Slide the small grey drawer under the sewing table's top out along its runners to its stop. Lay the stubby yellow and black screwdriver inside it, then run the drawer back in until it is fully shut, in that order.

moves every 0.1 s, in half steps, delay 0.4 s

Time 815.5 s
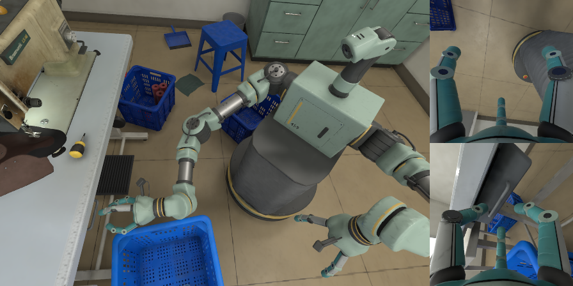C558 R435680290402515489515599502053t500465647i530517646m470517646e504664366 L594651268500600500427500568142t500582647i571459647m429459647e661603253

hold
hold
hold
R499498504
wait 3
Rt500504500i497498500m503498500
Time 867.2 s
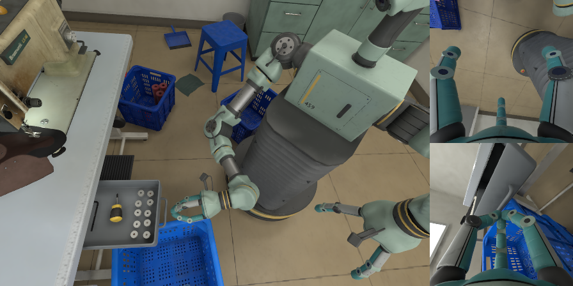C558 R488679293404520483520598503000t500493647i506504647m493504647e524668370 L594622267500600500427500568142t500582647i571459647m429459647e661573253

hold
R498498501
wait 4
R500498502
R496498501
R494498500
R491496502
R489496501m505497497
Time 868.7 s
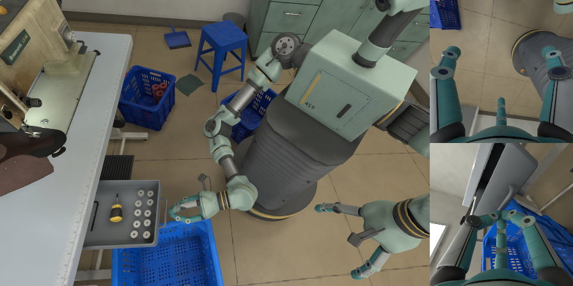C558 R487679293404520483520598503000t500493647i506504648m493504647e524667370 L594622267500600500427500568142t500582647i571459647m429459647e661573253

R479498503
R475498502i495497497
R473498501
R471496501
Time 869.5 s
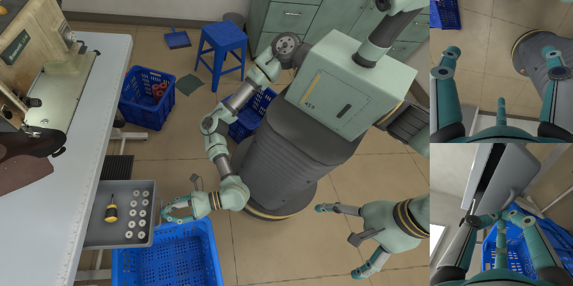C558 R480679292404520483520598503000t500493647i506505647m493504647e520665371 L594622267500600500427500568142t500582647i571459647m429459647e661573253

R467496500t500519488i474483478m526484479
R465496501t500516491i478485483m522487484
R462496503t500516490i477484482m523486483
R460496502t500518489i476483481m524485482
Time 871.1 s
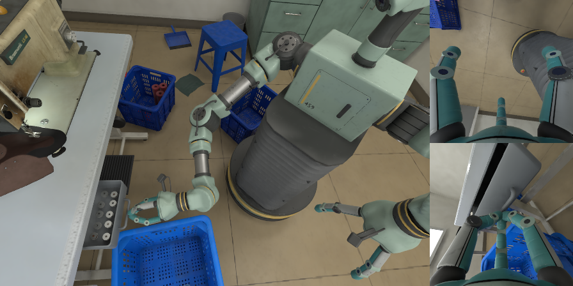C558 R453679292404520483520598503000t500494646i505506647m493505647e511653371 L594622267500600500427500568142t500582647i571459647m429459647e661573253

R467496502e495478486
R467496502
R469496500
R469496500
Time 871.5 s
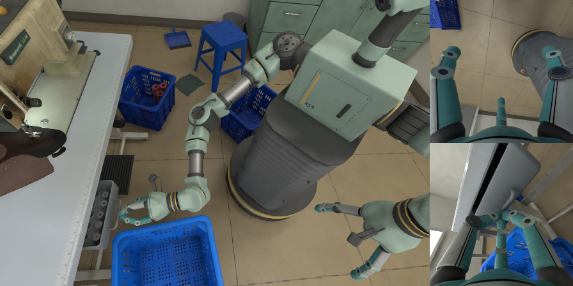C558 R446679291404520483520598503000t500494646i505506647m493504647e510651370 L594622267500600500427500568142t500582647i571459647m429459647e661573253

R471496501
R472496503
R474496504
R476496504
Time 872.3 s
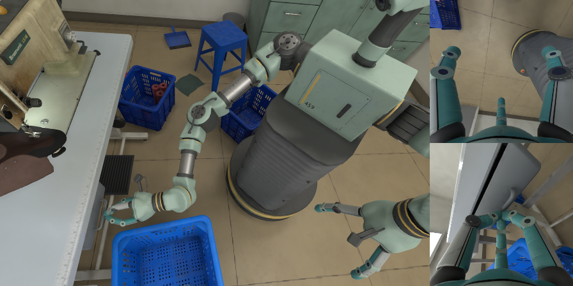C558 R435679291404520483520598503000t500494646i505506647m493504647e509646367 L594622267500600500427500568142t500582647i571459647m429459647e661573253

R487494503
R489494503t500512493i485488488m516491489
R491494504t500522487i474482477m527484478
R493494502t500525483i469479470m531481472
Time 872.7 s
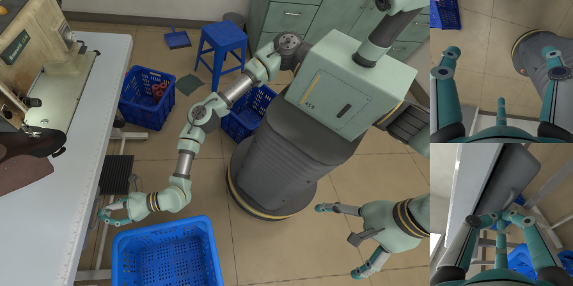C558 R432679291404520483520598503000t500494646i506505647m493504647e509644365 L594622267500600500427500568142t500582647i571459647m429459647e661573253

Rt500521487i473481477m527484478
R498496501t500516490i478483482m522486483
Rt500512493i483486487m518489488
Rt500508496i488489492m513492493
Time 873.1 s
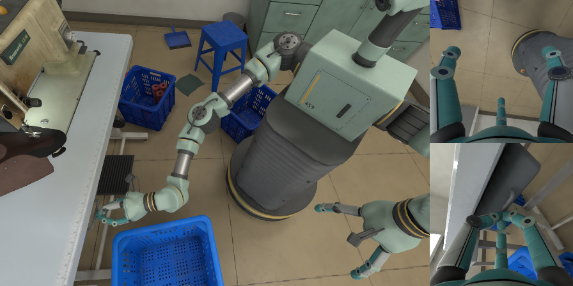C558 R429679291404520483520598503000t500496645i504506647m494504646e509644364 L593622268500600500427500568142t500582647i571459647m429459647e661573253

Rt500505498i492492495m508494496
Rt500506498i491491495m509494495
Rt500507497i489491494m511493494
Rt500509496i488490492m512492493
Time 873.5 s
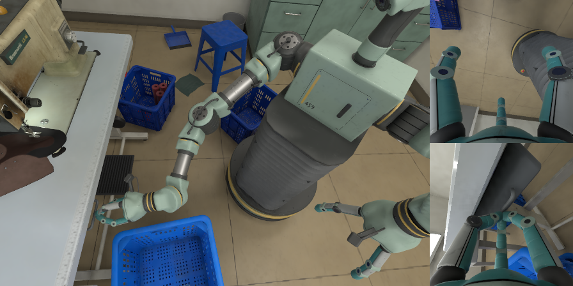C558 R429679291404521483520598503000t500496646i505506647m493505647e510643364 L594622268500600500427500568142t500582647i571459647m429459647e661573253

Rt500509495i487489491m513492492
R497496503t500510494i486489490m514491491
R495494503t500506497i491492494m509494495
R493494504
R491494504
R490496506
Rt500507497i490490493m510492494
Rt500507496i488490492m511491493
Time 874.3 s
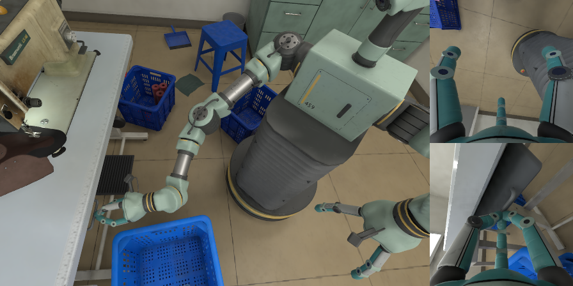C558 R429679290404521483520598503000t500495646i505506648m493505647e510643363 L594622268500600500427500568142t500582647i571459647m429459647e661573253

Rt500508495i487489491m512490492
R492496506t500509495i486488490m513490491
Rt500510495i485488490m514489491
Rt500511495i484487489m515489490
R499496506t500512494i483487488m516488489
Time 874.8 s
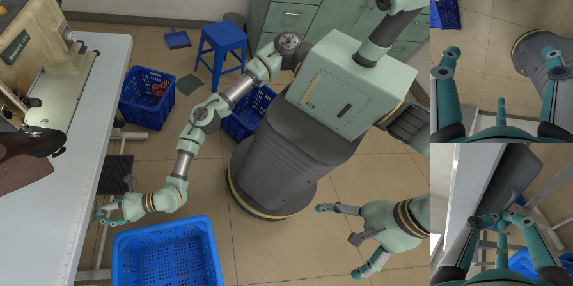C558 R429679290404521482520598503000t500495646i505506648m494506648e510643363 L594622267500600500427500568142t500582647i571459647m429459647e661573253

R505496505t500512493i482486487m517487488
R517496506t500513493i481485486m518486487
R530496505t500514492i480485485m519486486
R540496506t500511494i484487488m516490489
R540500504m516490489
R532500504t500512493i483487487m517489488
R524498504t500513492i482487486m518489487
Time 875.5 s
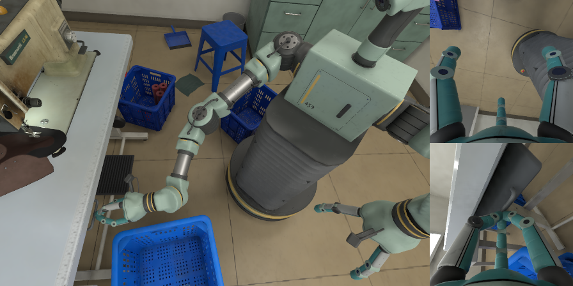C558 R430679291404520483520598503000t500496647i504506648m493504648e509643364 L593622267500600500427500568142t500582647i571459647m429459647e661573253

Rt500514491i481486485m519488486
R508496502t500516490i479485483m521487484
Rt500515491i480486484m521488485
Rt500508495i488491491m512493492
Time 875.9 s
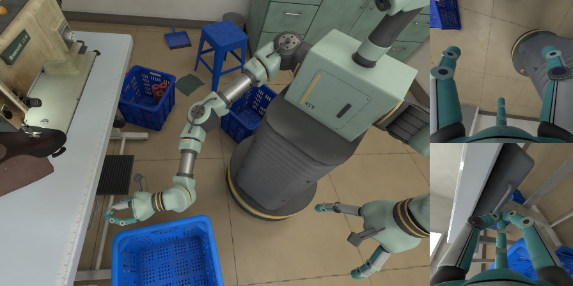C558 R436679291404520483520598503000t500495647i505505648m493504647e509646367 L594622268500600500427500568142t500582647i571459647m429459647e661573253

Rt500502498i495495496m505497497
Rt500501499i496496497m504498498
R503496503t500484505i512506504m489507504
R505496503t500452507i543524506m458525506
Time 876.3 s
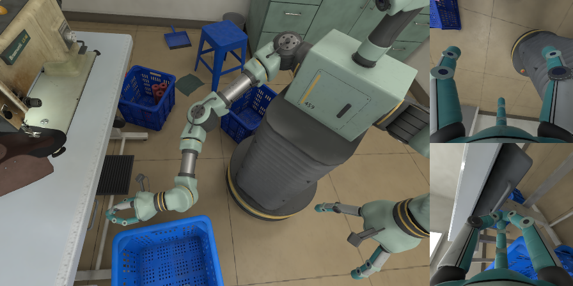C558 R437679291404520483520598503000t500495646i505505648m493504647e509646368 L594622268500600500427500568142t500582647i571459647m429459647e661573253

R509496504t500430501i563536500m440536500
R512496503500500498500t500445496i554531495m447531495
R516496502500498498500t500466492i531517492
R520496503m488507495
R526496504500498498500t500495498
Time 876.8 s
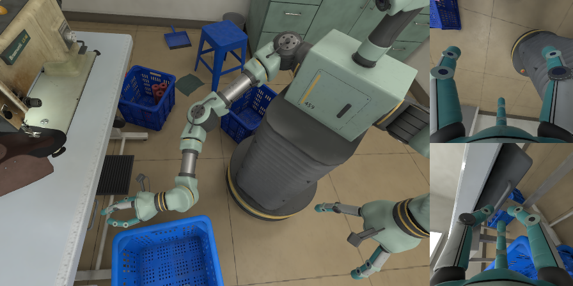C558 R438679291404520483520598503053t500463654i528518654m470517654e508647368 L594622268500600500427500568142t500582647i571459647m429459647e661573253

R530496505500498498500t500500499m499500499
R532492506501496496500t500501500
R533490506
R535488507501496496500
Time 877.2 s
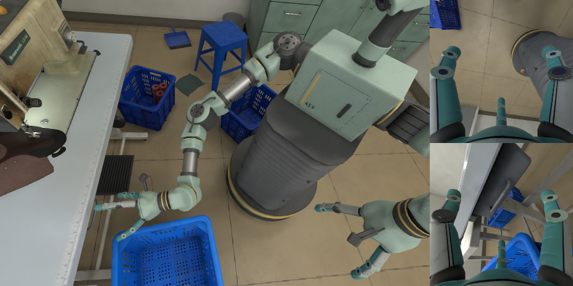C558 R441678291404521482521598504141t500417647i570541648m429542647e508647369 L594622268500600500427500568142t500582647i571459647m429459647e661573253

R537488507500496498500
R539486510500496498500e494502515
R541484510501496496500
R541480510501496496500
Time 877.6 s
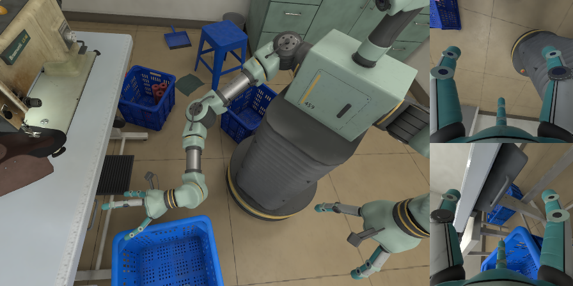C558 R447678292405523480523597505141t500418647i571542647m429541647e507649372 L594622268500600500427500568142t500582647i571459647m429459647e661573253

R538480512501496496500
R538478512501496496500
R538480512501496496500
R536478513500496498500
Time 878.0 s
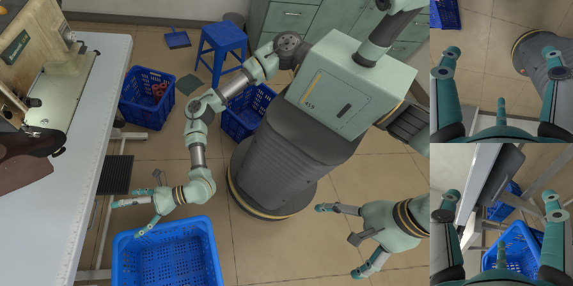C558 R454676293406525478525597506141t500418647i571542647m429541647e506650376 L594622268500600500427500568142t500582647i571459647m429459647e661573253

R534478513500496498500
R530476512
R528476511500498498500
R524478510500498498500
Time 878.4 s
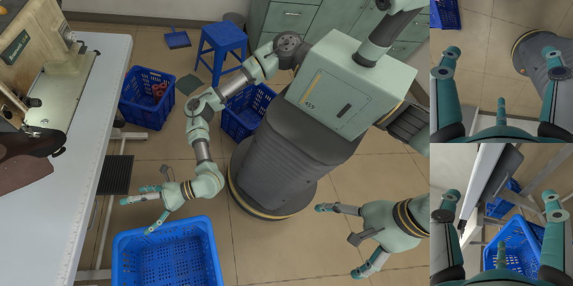C558 R460672295407528475527596507141t500418647i571542647m429541647e505651379 L594622268500600500427500568142t500582647i571459647m429459647e661573253

R522480510500498498500
R518482509500498498500
R515484506
R509488504
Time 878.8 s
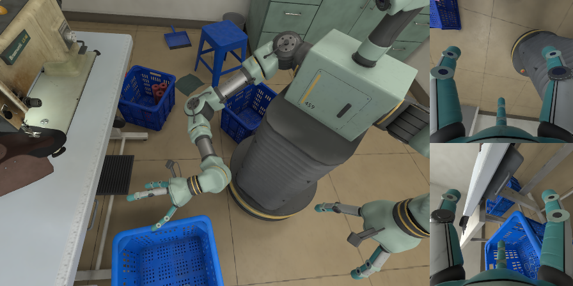C558 R466669297408529473528596508141t500418647i571542647m429541647e505653381 L594622268500600500427500568142t500582647i571459647m429459647e661573253

R505492503
hold
hold
hold
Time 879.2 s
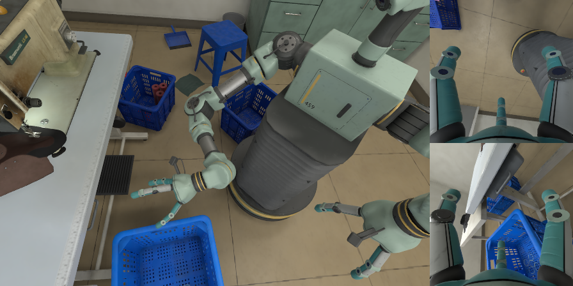C558 R469666298409530472529595509141t500418647i571542647m429541647e505653382 L594622268500600500427500568142t500582647i571459647m429459647e661573253

hold
hold
hold
hold
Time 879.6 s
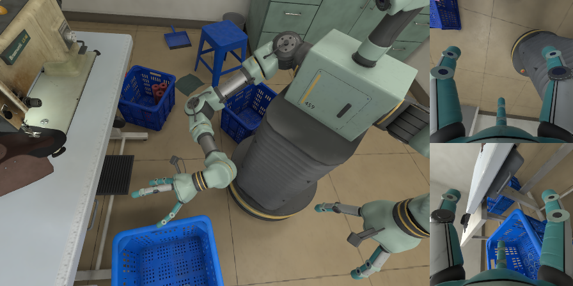C558 R469666298409530472529595509141t500418647i571542647m429541647e505654382 L594622268500600500427500568142t500582647i571459647m429459647e661573253

hold
hold
hold
hold
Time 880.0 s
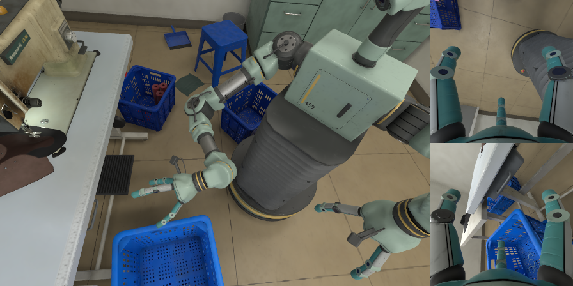C558 R469666298409530473529595509141t500418647i571542647m429541647e505654382 L594622268500600500427500568142t500582647i571459647m429459647e661573253

done
